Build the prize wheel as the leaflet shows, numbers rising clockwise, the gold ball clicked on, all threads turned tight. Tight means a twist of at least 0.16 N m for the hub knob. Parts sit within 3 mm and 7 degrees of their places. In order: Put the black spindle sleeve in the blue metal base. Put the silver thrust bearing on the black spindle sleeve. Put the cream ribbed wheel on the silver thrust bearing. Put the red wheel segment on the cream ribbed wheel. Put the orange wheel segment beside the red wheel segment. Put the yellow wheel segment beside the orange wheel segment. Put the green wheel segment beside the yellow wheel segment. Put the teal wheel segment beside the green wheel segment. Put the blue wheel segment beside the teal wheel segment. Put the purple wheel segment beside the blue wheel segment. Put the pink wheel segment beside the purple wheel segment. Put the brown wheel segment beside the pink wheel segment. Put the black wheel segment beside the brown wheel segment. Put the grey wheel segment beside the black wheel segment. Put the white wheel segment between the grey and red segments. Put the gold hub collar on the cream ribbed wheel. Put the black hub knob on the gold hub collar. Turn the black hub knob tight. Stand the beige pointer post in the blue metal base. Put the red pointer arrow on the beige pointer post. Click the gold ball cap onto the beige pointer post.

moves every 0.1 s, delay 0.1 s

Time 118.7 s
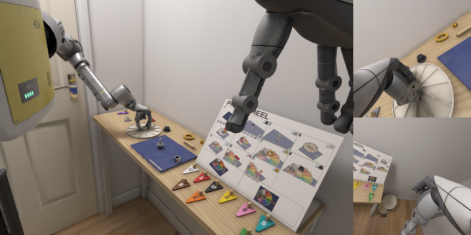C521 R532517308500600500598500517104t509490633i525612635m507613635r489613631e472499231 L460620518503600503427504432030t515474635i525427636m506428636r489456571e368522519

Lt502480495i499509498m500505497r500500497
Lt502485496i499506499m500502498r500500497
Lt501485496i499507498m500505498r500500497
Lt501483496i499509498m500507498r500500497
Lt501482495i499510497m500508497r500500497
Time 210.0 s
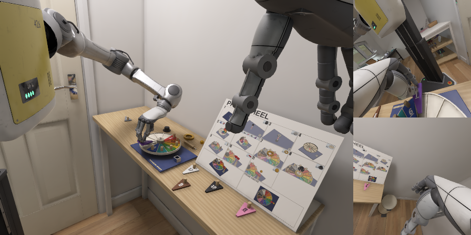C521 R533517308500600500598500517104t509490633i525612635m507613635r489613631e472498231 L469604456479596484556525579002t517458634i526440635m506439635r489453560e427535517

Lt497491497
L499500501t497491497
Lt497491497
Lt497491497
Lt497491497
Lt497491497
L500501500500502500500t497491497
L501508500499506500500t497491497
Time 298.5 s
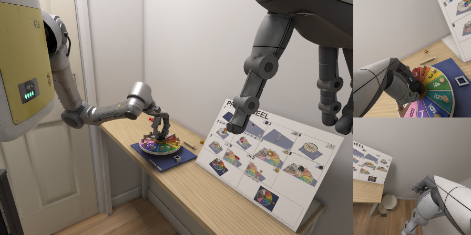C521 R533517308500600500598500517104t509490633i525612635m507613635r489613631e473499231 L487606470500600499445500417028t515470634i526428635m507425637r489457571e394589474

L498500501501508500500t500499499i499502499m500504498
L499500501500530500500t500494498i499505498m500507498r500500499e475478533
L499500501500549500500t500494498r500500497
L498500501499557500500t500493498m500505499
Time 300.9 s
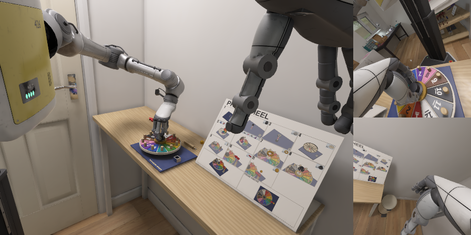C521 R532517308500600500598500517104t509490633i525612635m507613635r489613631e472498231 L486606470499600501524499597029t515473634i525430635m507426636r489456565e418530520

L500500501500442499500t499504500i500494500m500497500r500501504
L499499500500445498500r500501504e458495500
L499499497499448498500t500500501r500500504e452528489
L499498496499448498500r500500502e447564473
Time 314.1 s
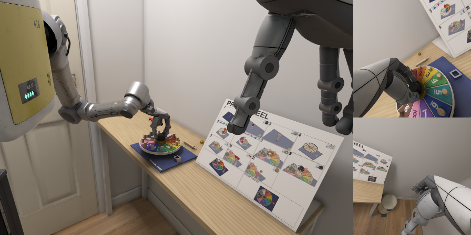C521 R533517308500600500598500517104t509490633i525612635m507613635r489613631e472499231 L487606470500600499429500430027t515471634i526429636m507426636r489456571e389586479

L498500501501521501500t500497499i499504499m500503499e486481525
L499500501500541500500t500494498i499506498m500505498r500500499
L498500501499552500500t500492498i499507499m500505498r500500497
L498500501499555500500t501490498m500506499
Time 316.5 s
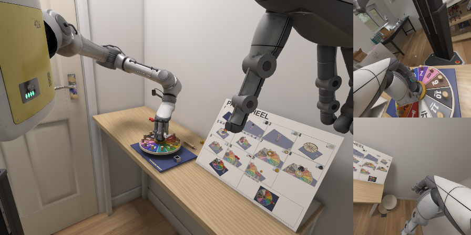C521 R532517308500600500598500517104t509490633i525612635m507613635r489613631e472498231 L486607470499600501502499600030t515473634i526429636m507425635r489454562e411528522

L499499501500447499500t500502500i499494499r500501506
L499499498500449498500i500499500m500501500r500501506e457509496
L499498497500449498500e452538485
L499499497500447498500i500501500
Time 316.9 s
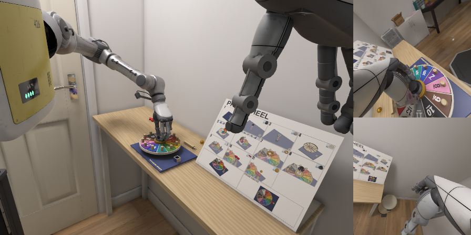C521 R533517308500600500598500517104t509490633i525612635m507613635r489613631e472499231 L487607471498600501440498580039t514476634i526421635m507422635r489456569e398526523

L499499499500446498500r500500501e459576460
L500499500501446498500r500500501
L500499501502446498500
L500499501502446499500t500499500m500501500
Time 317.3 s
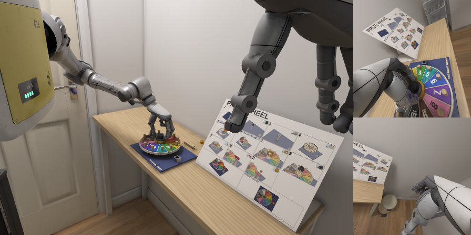C521 R532517308500600500598500517104t509490633i525612635m507613635r489613631e472499231 L486607470499600499401499517038t514476634i526422635m507422635r489457571e381554510

L499499500501445500500t501496500i500504500m500504500
L499499499501447500500t501495500m500505500
L499499499501463500500i500504500m500505500
L499500499502484500500t501496500i500504500m500505500
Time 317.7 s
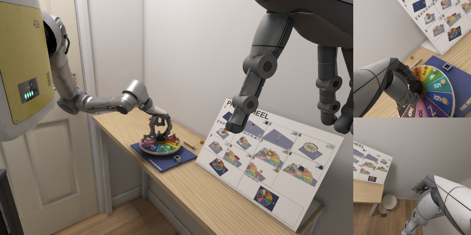C521 R533517308500600500598500517104t509490633i525612635m507613635r489613631e473499231 L486607471500600499417499444031t515473634i526425635m507426635r489457571e385581485

L499500500i500504500m500500499
Lt501497500i500504500
L499500500500500501500t500501500i500504500m500499500
Lt500497499i500501500m500502500
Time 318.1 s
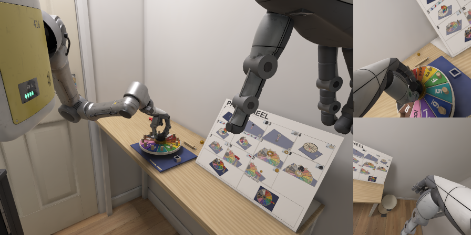C521 R532517308500600500598500517104t509490633i525612635m507613635r489613631e472499231 L486607470500600500426501433026t515470634i526429635m507427635r489457571e388584480

Lt501488496i499505498m500507498r500500498
Lt502477493i498510497m500512496r500500497
L499500500500506500500t502477493i498511497r500500497
L499500501500522500500t502480494i499509497r500500497
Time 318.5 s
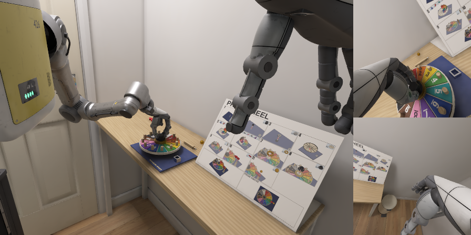C521 R533517308500600500598500517104t509490633i525612635m507613635r489613631e472499231 L487607470500600500426500433024t515468633i525430635m507427635r489457569e388585480

L499500501499536500500t502477493i499510497m499513496r500500497e476465541
L499500501499542500500t502474491i499512496m499514495r500500497
L499500500499543500500t503471489i498513496m500515494r500500497
L499501500499543500500t503471489r500499497
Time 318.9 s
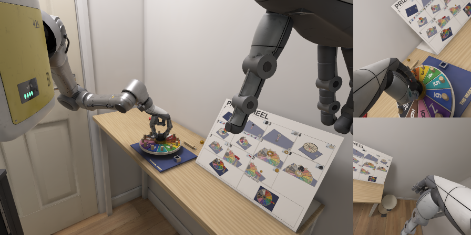C521 R532517308500600500598500517104t509490633i525612635m507613635r489613631e472499231 L487606470500600501405500469022t516468634i526431635m505428635r489457566e382573494

L499501501499543500500t502471489r500499497
L499501501499543500500t502471489m500513495
L499502501498544501500t502471489r500499498
L499502502499543501500t502471489i499510496m501512496
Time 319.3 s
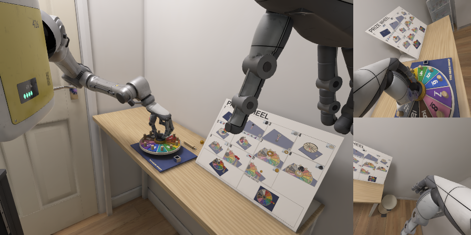C521 R532517308500600500598500517104t509490633i525612635m507613635r489613631e472499231 L486606470500600501404500529021t516468634i525433634m506430634r489456562e382550512

L500502504499543500500t502472489i499508497r500499499
L502502506500543500500t503472489i499507497m501513496r499498499e542458517
L503502505500543501500t503473490e540481508
L504501504500544501500t503473490e539499502
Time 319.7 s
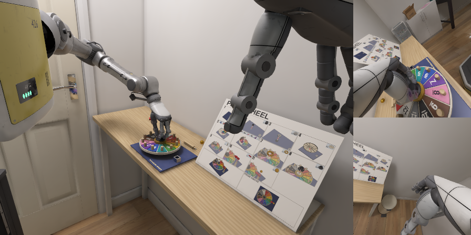C521 R532517308500600500598500517104t509490633i525612635m507613635r489613631e473499231 L485606470500600501444500583017t516466633i525436633m506428634r489453560e399525523

L506501504499544501500t502475490i499506498e539510498
L508501503499545500500t502476490e540516495
L509500501500538500500t502477491e537515494
L509500499501523500500t502479491e525512495
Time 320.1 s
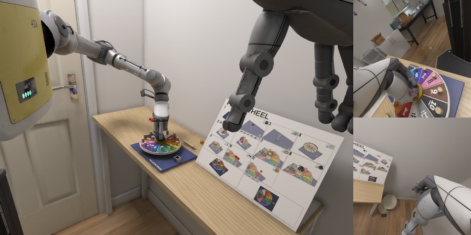C521 R532517308500600500598500518104t509490633i525612635m507613635r489613631e473499231 L484606471500600499501501600010t517461632i524443631m506427634r488453560e412528522

Lt501484494i500498501m500513496
L506501497t500491496i501495502m500510497r501501501
Lt499496499i501492503m500507499r501501502
Lt499502501i501492503m500504500r500502503
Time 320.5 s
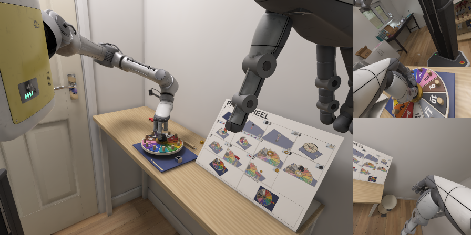C521 R532517308500600500598500517104t509490633i525612635m507613635r489613631e473499231 L485606471500600500513500599009t517460632i524441632m506428634r489453560e414529521

Lr500501504
Lt499498499m500503499r500501503
Lt500496499i500500499
Lt500495498i500501499m500504498
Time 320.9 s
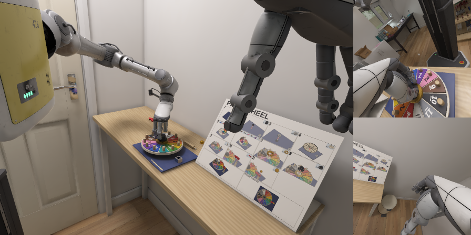C521 R532517308500600500598500517104t509490633i525612635m507613635r489613631e473499231 L485606471500600500513500599015t517462632i525433634m506429635r489455565e415529521

Lt499498500m500504499
L504501498500507500500t499502501i500498501m500502500r500500501
L504501498500523500500t499502501
L505501498500531500500r500501502
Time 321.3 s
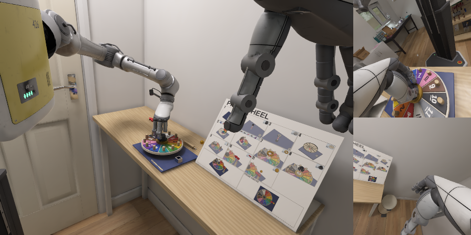C521 R532517308500600500598500517104t509490633i525612635m507613635r489613631e473499231 L485606471499600501520500598015t517462632i525433634m507429635r489455565e415529521

L506501498499521499500t499502500
Lt499499500i500502500m500503499
Lt499499500
Lt499501501
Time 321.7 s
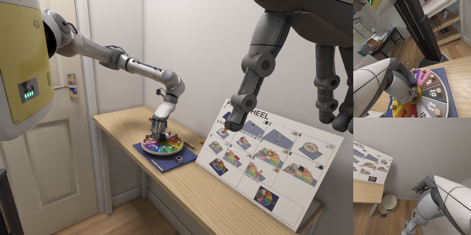C521 R532517309500600500598500517104t509490633i525612635m507613635r489613631e473499231 L485606472499600500543500591012t517460632i525433635m507430635r489456567e422531519

Lt499501501
Lt499501501
L505501495500502499500t499501501m500502500
hold
hold
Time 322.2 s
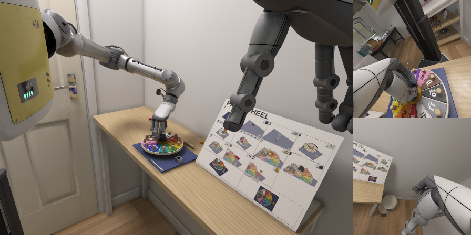C521 R532517308500600500598500517104t509490633i525612635m507613635r489613631e473499231 L485606472499600501543500590012t517460632i525434635m507431634r489456567e422531519

Lt499501500
L506501495499507499500t499501500
L506501495499523499500t499501500
L506501495499531499500
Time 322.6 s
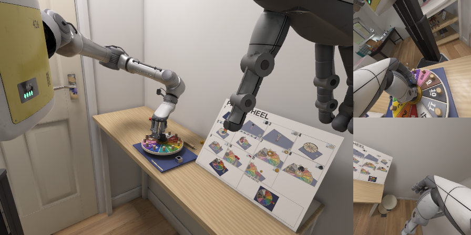C521 R532517308500600500598500517104t509490633i525612635m507613635r489613631e473499231 L485606472499600501546500589012t517460632i525434635m507431635r489456567e423532519

L506501494499522500500t499500501i500501500m500503500
Lt499499500i500502499m500503499
Lt499500500
Lt499502501m500502499
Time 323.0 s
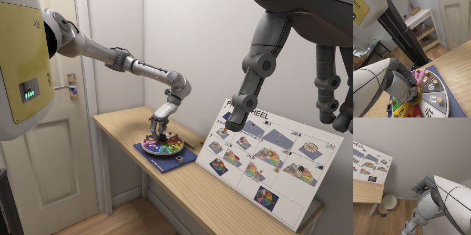C521 R533517309500600500598500517104t509490633i525612635m507613635r489613631e473499231 L485606473499600501569500573008t517458632i525435634m507433635r489456567e429533517

Lt499502501i500499501
Lt499501501
Lt499500500i500501500
Lt499498500m500502499
Lt499499500r500499499
Lt499501501m500501500
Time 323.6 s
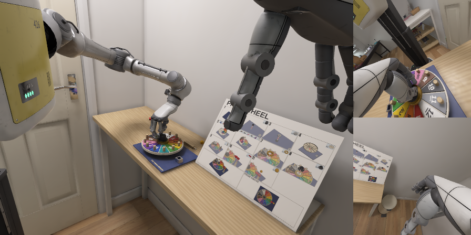C521 R532517309500600500598500517104t509490633i525612635m507613635r489613631e472499231 L485606473499600501569500573007t517458632i525436634m507434634r489455566e429533517

Lt499502501i500499501r500500501
Lt498507502i501495501m500497501r500501502
L505502492499493499500t497514502i501489501m500491501r500501504
L507502491499471499500t497518503i501488501m500489501r500501504
L509502490499452498500t497520502r500500503e469495508
L509501492500443499500t496521503i500496500
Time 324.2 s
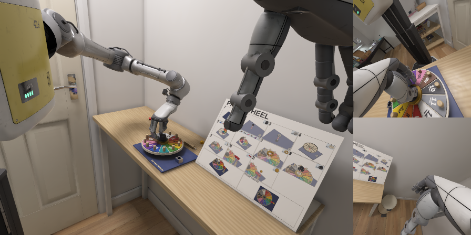C521 R532517308500600500598500517104t509490633i525612635m507613635r489613631e472499231 L486606472499600501555500583018t517461631i526426635m507426635r489457570e426533518

L504499497500441499500
L500499500500441499500t500501500
L498499500500441498500t501496500e453493503
L498499498499443498500e447524491
